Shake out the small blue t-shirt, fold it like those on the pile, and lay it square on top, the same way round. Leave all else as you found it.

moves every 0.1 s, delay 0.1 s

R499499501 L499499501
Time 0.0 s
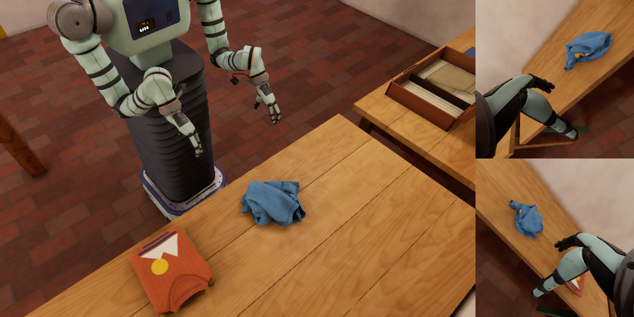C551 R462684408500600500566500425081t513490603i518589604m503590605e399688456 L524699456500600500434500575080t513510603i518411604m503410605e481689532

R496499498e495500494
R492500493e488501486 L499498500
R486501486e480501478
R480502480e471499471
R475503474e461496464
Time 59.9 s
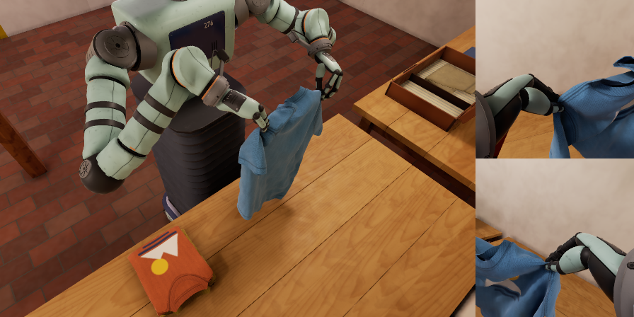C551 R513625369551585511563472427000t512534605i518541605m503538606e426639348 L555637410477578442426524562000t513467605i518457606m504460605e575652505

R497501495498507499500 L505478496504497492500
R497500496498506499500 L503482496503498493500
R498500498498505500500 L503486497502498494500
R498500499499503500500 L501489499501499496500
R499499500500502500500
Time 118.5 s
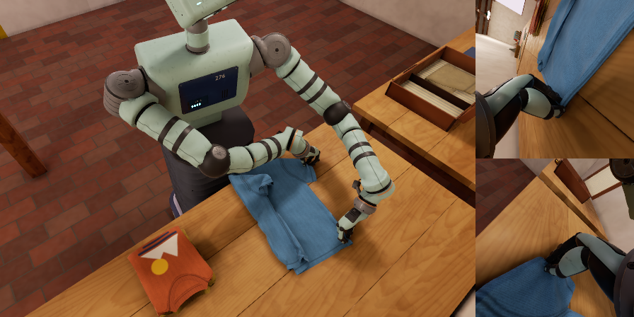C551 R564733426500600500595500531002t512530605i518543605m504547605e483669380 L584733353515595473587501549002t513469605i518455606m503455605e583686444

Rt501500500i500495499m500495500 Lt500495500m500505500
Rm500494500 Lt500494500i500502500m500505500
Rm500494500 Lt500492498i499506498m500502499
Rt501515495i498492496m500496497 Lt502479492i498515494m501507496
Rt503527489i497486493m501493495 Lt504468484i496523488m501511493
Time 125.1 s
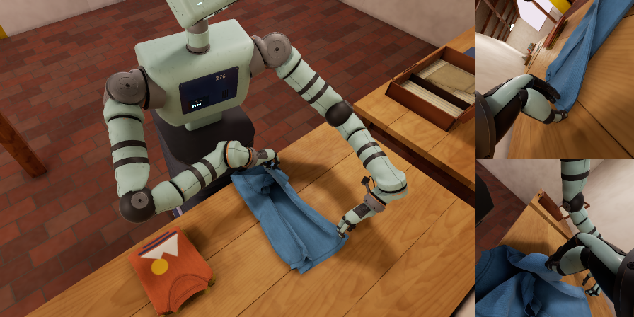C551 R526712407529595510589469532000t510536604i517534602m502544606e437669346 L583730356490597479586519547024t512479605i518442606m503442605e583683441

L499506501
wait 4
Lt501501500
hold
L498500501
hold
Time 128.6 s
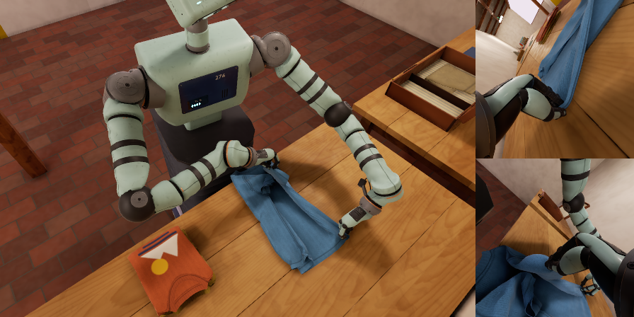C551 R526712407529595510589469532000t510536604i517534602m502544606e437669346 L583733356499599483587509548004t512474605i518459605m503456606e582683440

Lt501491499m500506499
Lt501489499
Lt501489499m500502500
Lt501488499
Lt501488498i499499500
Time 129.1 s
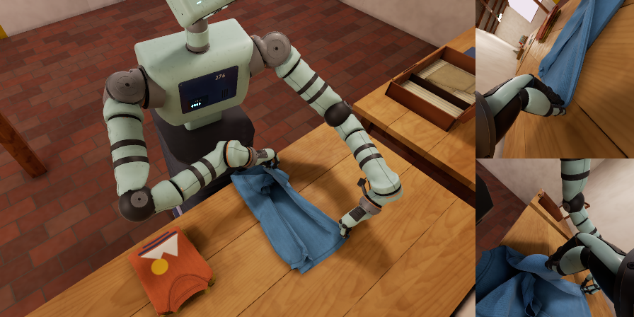C551 R526712407529595510589469532000t510536604i517534602m502544606e437669346 L583733356500599484587508549000t511472607i518460605m503460606e583683440

Lt503478493i498507497m501506497
Lt504465486i497517492m502510494
Lt506459479i497522488m502513492
hold
Lt506459480i497521488
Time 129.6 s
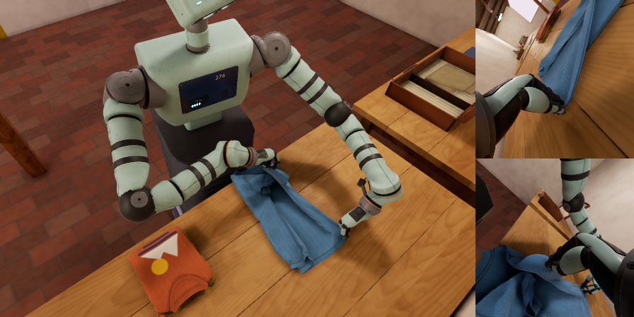C551 R526712407529595510589469532000t510536603i517534602m502544606e437669346 L583733356500599484587509549000t512470606i518460605m503461606e583683440

L498504500
hold
L497503500500501500500
L497501499500501499500
L496499499500500498500
L496496498500500497500
L495493498500500497500
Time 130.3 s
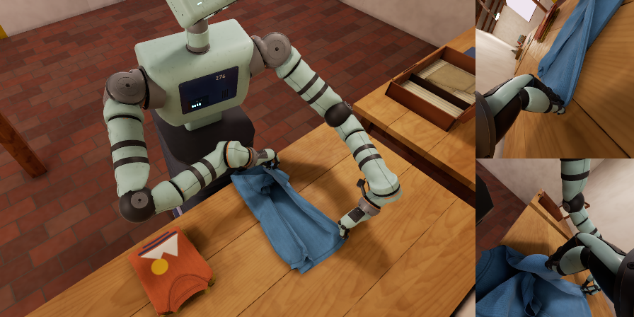C551 R526712407529595510589469532000t510536603i517534602m502544606e437669346 L583733356502599484587506549000t512469606i518460605m503461606e583683440

L496491499500499497500
L496491499500499497500t504465485i497517491m502510494
L497493499500500497500t503473490i498512494m501507495
L498495500501500498500t503476492i498511495m501507496
L498497500m502506497
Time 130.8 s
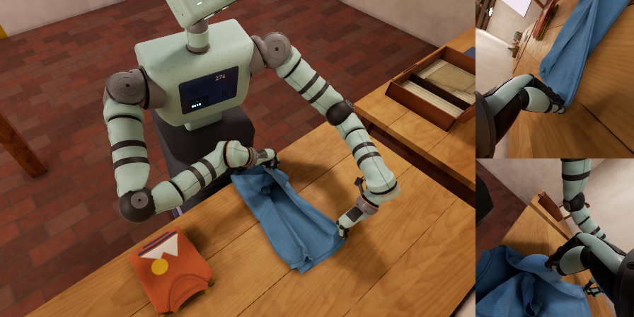C551 R526711407529595510589469532000t510537603i517534602m502544606e437669346 L582730355507598484587501549000t512469606i519459605m502462605e584682441

hold
Lt501477492
L499498501i494511495
hold
hold
R498499500500500499500 L498496499500500498500
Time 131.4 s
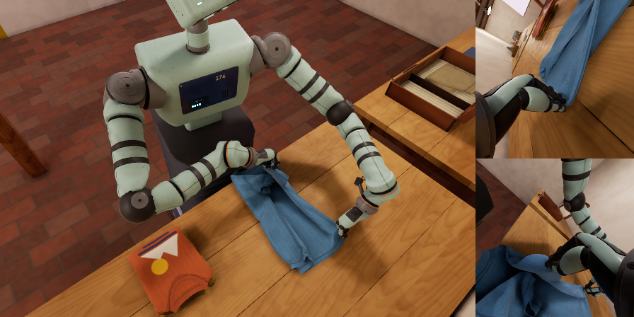C551 R526712407529595510589469532000t510537603i517534602m502544606e437669346 L582730354508599485587501549000t514468606i523459605m504462605e584682441

R497500499 L496493498501500497500
R496501499501500499500 L493490496502499496500
R495502498501500499500 L492489494503499495500
R495502498501500498500 L491490493503499494500
R495502498 L490492493503498493500
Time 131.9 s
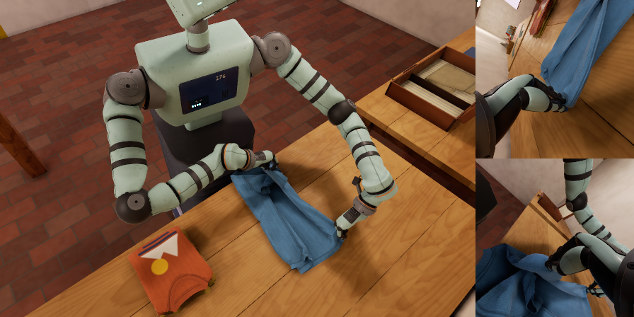C551 R525713406531595511589467532000t510537603i517534602m502544606e435670346 L579726352515598488586493550000t514467606i523459605m504462605e584680439

R495502498500499498500 L489493493503498493500
R495502498500499498500 L489495494503499494500
R495502498 L489496494503499494500
R495502498501500499500 L488498493504499494500
R495502498501500498500 L487499493504499494500
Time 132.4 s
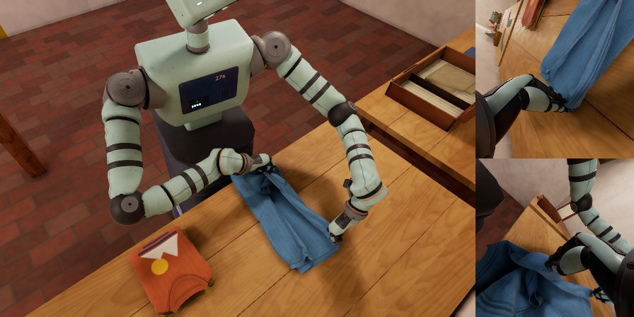C551 R523714404533593512588465533000t510537603i517534602m502544606e431672346 L574724348527596495583479552000t514467606i523459605m504462605e583677433

R495502498 L488500494503499494500
R496501499500499499500 L490500495502499496500
R497500500 L493500497502499497500
L496500499
hold
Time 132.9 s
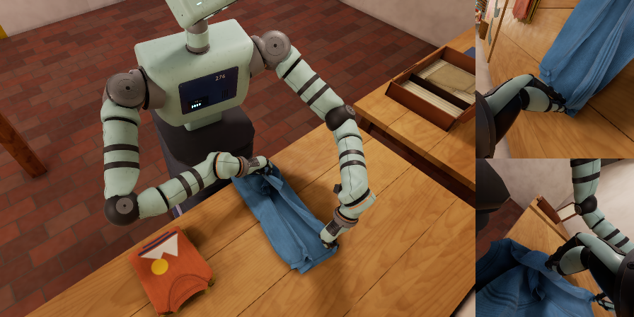C551 R521716403535593513587462533000t510537603i517534602m502544606e427673346 L570725345535594501580470552000t514467606i523459605m504462606e579675427

hold
hold
hold
R497501499501500499500 L498499501500500499500
R495503498501500498500 L497499500501500498500
R494505497501500497500 L495500499501500497500
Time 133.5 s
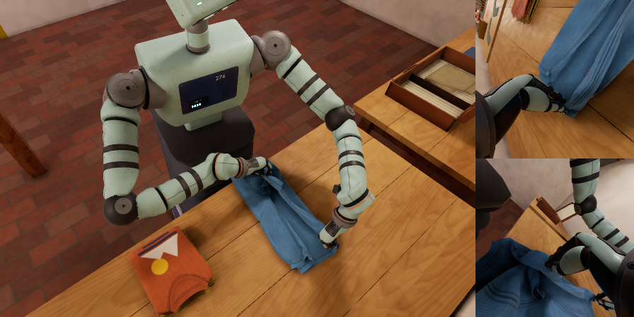C551 R521716403536592514586461533000t510537603i517534602m502544606e426674346 L569725345536593501580469552000t514467606i523459605m504462606e579675427

R492507497501499497500 L495501498502499496500
R492509496501499497500 L494502498502499496500
R493509497501499497500 L494503498502499496500
R493509498501499497500 L494504499502499496500
R494510498501500498500 L495504499502499496500
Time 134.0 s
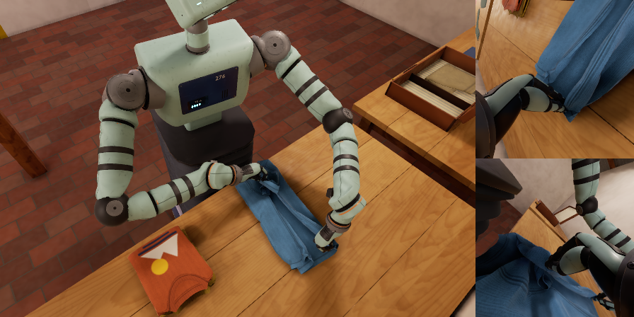C551 R517721401541590517583456533000t510537603i517534602m502544606e419677348 L567727344542591506576461552000t514467606i523459605m504462606e577675424

R495511498501500498500 L494505498502500496500
R495510498 L495505498502500496500
R496508499500500499500 L496504499501499497500
R498506500500500499500 L496503500501499498500
R499502501
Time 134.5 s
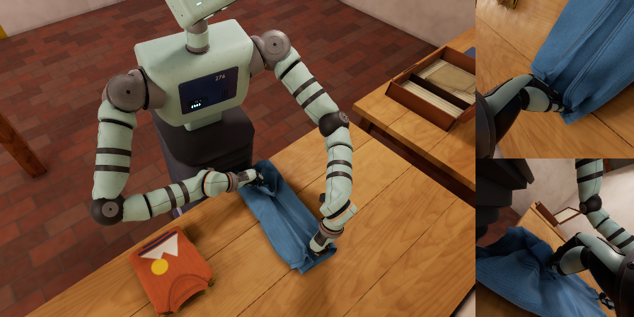C551 R515727400543588518582453533000t510537603i517534602m502544606e415681350 L565731343548587509573455551000t514467606i523459605m504462606e573675420

L499499501500500499500
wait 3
L500498501
R500499501
L501498501
hold
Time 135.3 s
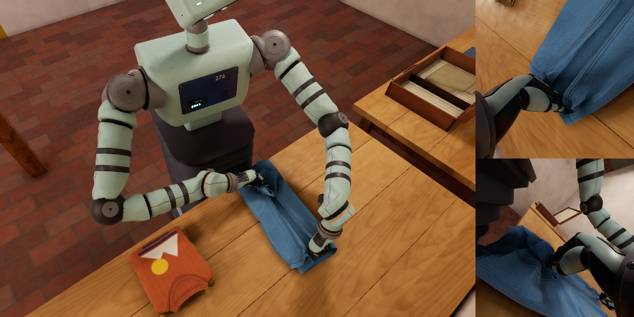C551 R515728400544588518582453533000t510537603i517534602m502544606e414682351 L565731343549587510573454551000t514467606i523459605m504462606e572675420

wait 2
Rt506525487i498489493m502489494 Lt501481493i494509496m500503497
Rt504508496i500503500m501500497 Lt500493497i495501499m499494499
Rt503488501i502520504m501511500 Lt499507498i496488500m500487500
Rt502480502i501522503m501514499 Lt500513499i499484501m500485501
Rt503477502i500519502m501514499 Lt501514498i499482500m501486500
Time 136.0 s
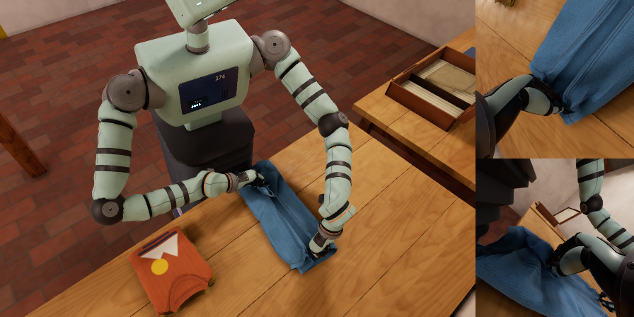C551 R515728400544588518582453533000t511534603i518544605m503550606e414682351 L565731343549587510573454551001t512468605i519454605m503454605e572675420

Rt501487501i499512500 Lt500510500i499491500m500490500
Rt500496500m500504500 Lt500503500
Lm500498500
Li500501500
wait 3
R501498500 L495498499
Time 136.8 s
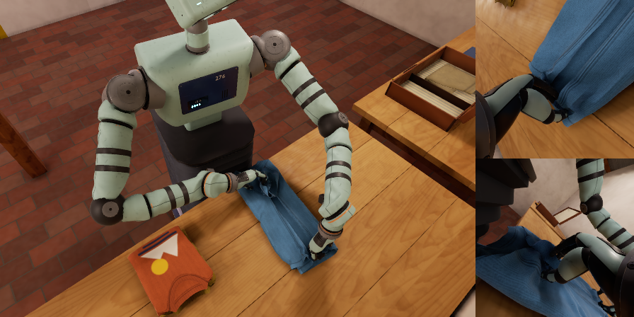C551 R515728400544588518582453533030t512518605i518560605m503561605e414682351 L565731343549587510573454551024t512479605i518442606m504442605e572675420

R502497500499500502500 L491498497
R502496499498500504500 L489498495
R502495498498500504500 L487496494
R503496497498500505500 L487494494498501503500
R504496497497500507500 L488492495497501506500
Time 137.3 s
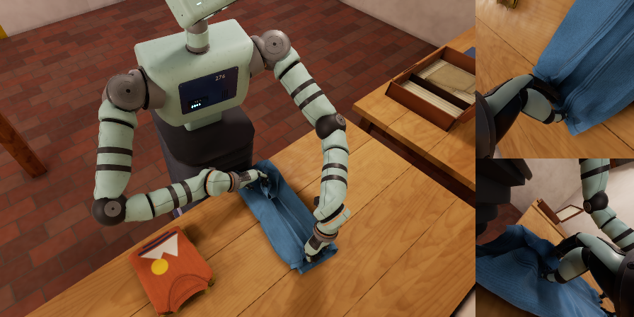C551 R516727399540590516584457534030t512518605i518560605m503561605e418678349 L561730340549587510573454551024t512479605i518442606m504442605e569675417

R504496497497500508500 L492489497496500507500
R504497497497500508500 L496487500496498508500
R503498497496501509500 L499486503497495508500
R502499496496500509500e522476493 L501486504497493507500
R500501495497500509500e520475493 L503487506497493507500
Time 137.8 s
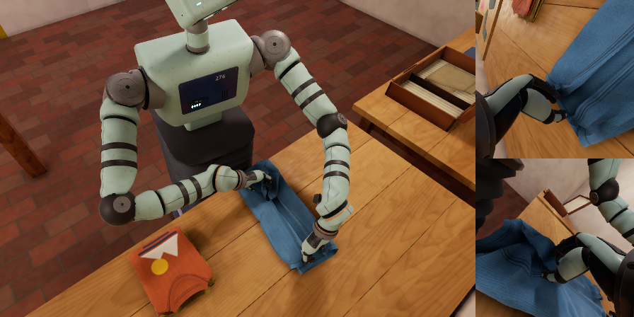C551 R518726396526596510589472535030t512518605i518560605m503561605e427669344 L557725338537593505576467556024t512479605i518442606m504442605e571675419

R498503494497500509500 L503487507498493508500
R495503493496500509500 L504486508498492508500
R493503493496500509500 L505487509498492507500
R489504492496500509500 L505488509498492507500
R485502491497500508500 L505488509497492507500
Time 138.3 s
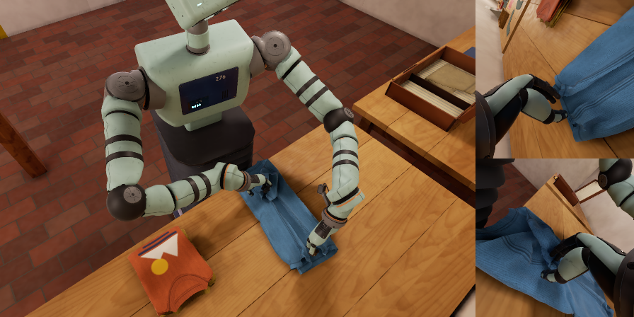C551 R516728392510599504592490537030t512518605i518560605m503561605e436657342 L558719342523597505571480568024t512479605i518442606m504442605e578675425

R483496490498502506500 L505489509498492505500
R483490488499505503500 L504490509498491504500
R483486488499507501500 L503491510498490503500
R485482489500508501500 L503490511499490503500
R487481490500508501500 L504490512499490503500
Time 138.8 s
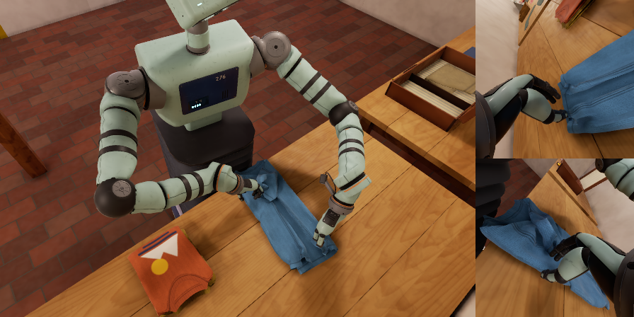C551 R507726386501600500595499531030t512518605i518560605m503561605e430650340 L561714346513599503560490580024t512479605i518442606m504442605e584676434

R489482490500509500500 L505491512498490503500
R491483489500509500500 L505492513498490503500
R492483489500509500500 L505491514499490503500
R493482490500509500500 L505492515499490503500
R494483490500509500500 L504493514499490503500
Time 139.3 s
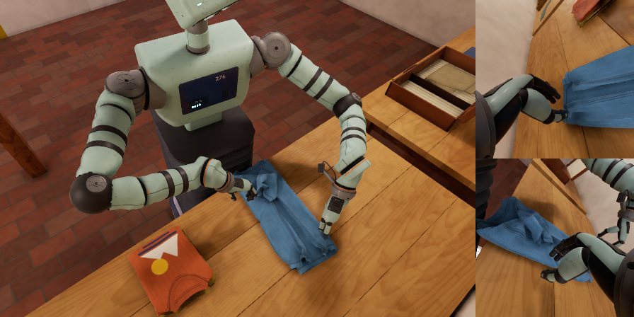C551 R501716379501600500599499514030t512518605i518560605m503561605e420644339 L563710353507600502543495590024t512479605i518442606m504442605e589675443

R496484491500509500500 L504493514499490503500
R498485493500508500500 L504494513499492502500
R499487494499506500500 L503496511499494502500
R500490495499505500500 L503496509499494502500
R501492497500504500500 L502496507499495501500
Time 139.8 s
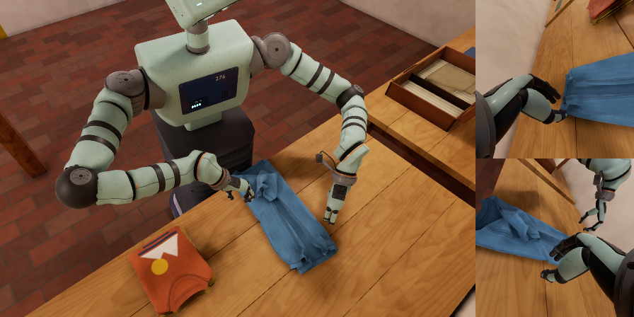C551 R500708374501600500600499499030t512518605i518560605m503561605e416639339 L566707360502600500528499596024t512479605i518442606m504442605e592675451

R500494498500503500500 L501497506500497501500
hold
R499498501 L500498501500500500500
hold
L499499501
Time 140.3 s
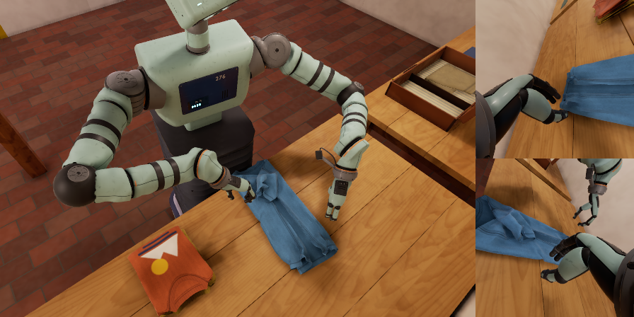C551 R500706373501600500600499494030t512518605i518560605m503561605e416637339 L567706362500600500523500597024t512479605i518442606m504442605e593674454

hold
Rt513506500i501509500m500504501
Rt534521494i502528497m500517503
Rt543539481i503545488m500547496
Rt533551467i504549478m501559483
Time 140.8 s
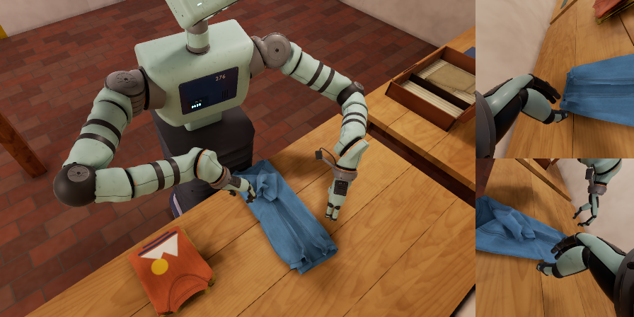C551 R500706373501600500600499494034t534528604i519577605m503571608e416637339 L567706362500600500523500597024t512479605i518442606m504442605e593675454

Rt504553461i503531482m501548479
Rt490538471i502515488
Rt490519485i501507493m500510491
Rt494506495m500504496
R500500502t496502500
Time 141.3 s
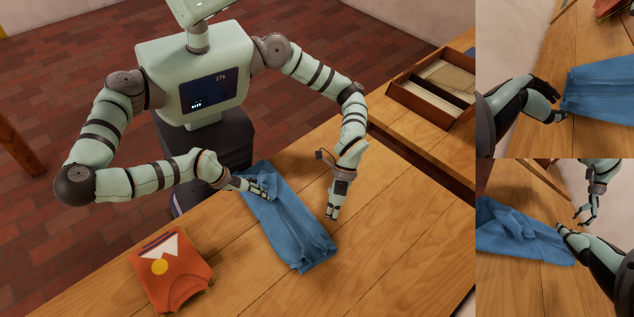C551 R500706373501600500600499494024t550586562i522618584m504628587e416637339 L567706362500600500523500597024t512479605i518442606m504442605e593675454

R502505507501497498500
R505511513501493495500
R508517519501489492500
R511523523502486490500t501500500
R512525525502485489500e504535503
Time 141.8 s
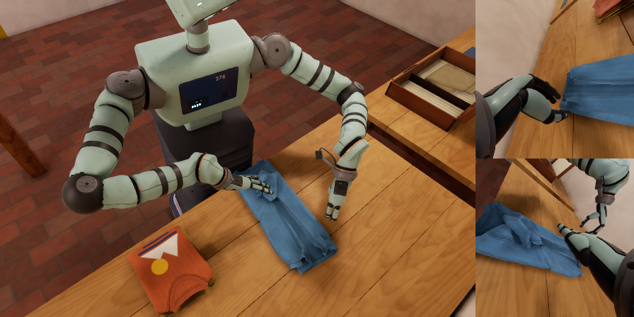C551 R504713380509600502599491507025t547587563i523620582m504629586e417645339 L567706362500600500523500597024t512479605i518442606m504442605e593675454

R511525526502485488500e505535505
R511525526502485488500t498501500e506535507 L499498501
R511525525502486489500t497501500e507533508
R509521520501488491500e507526508
R507515515501491493500t499500500
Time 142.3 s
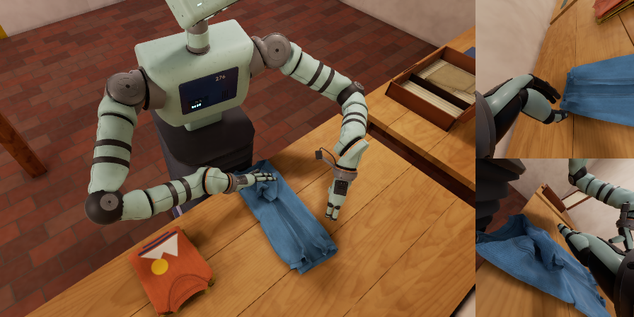C551 R511727393527596511590471533024t546588562i523620582m504629586e420664342 L567706362500600500523500597024t512479605i518442606m504442605e593674454

R503507509501495496500t501499500
hold
hold
R499499500t501500500
hold
R499500501
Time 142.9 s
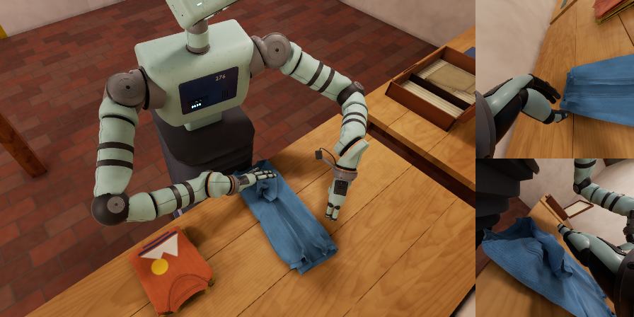C551 R512730396531594514586466538025t547587562i523620582m504629586e422669344 L567706362500600500523500597024t512479605i518442606m504442605e593674454

R499502501
R499503500
R499504500
R499505501
R500504501
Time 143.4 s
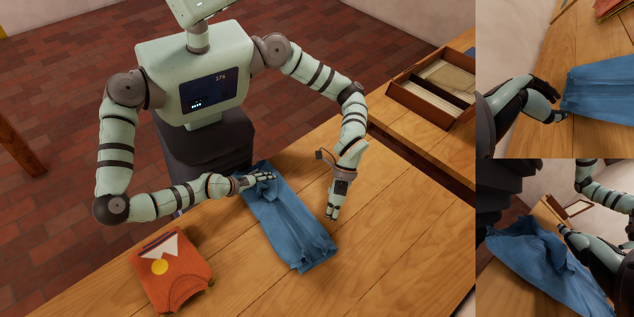C551 R512732396531594514586466538025t547587562i523620582m504629586e422671345 L567706362500600500523500597024t512479605i518442606m504442605e593674454

R500504501
R499504501
R499504500
R499504500
R499504501
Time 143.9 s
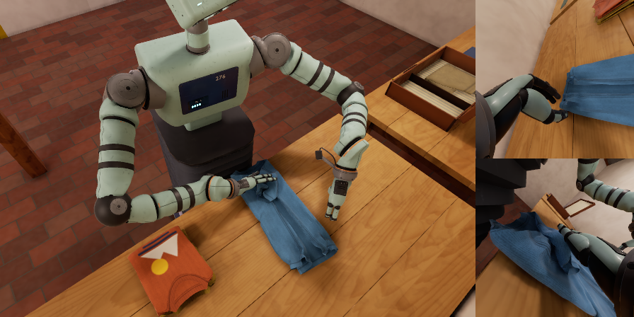C551 R512735396531594514586466538025t547587562i523620582m504629586e422673346 L567706362500600500523500597024t512479605i518442606m504442605e593674454

R499504501
R499504500
R499505500
R499505501
R499504501
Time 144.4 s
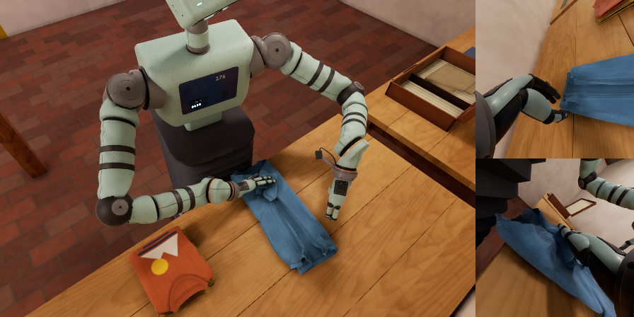C551 R512739396531594514586466538025t547587562i523620582m504629586e422675347 L567706362500600500523500597024t512479605i518442606m504442605e593674454

R499504500
R499504500
R500504501
R500504501
R499504501
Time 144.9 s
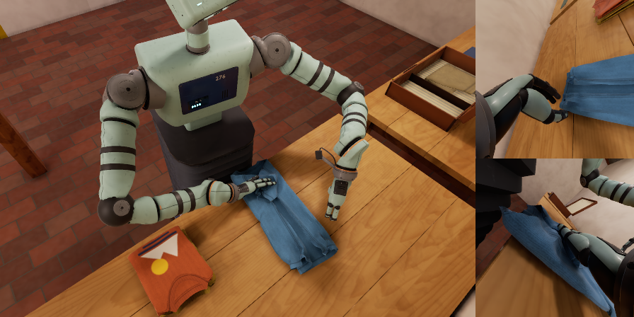C551 R512741396531594514586466538025t547587562i523620582m504629586e422677348 L567706362500600500523500597024t512479605i518442606m504442605e593674454

R499504501
R499503500
R499502500
hold
hold
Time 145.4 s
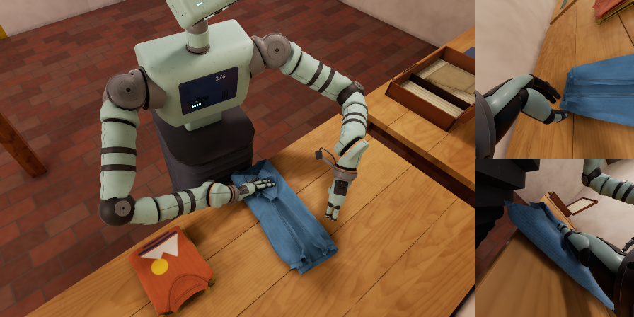C551 R512744396531594514586466538025t547587562i523621581m504629586e422679349 L567706362500600500523500597024t512479605i518442606m504442605e593674454

hold
R499490501
R499480501
R500471500
R500465500500502501500
R499467498500507503500
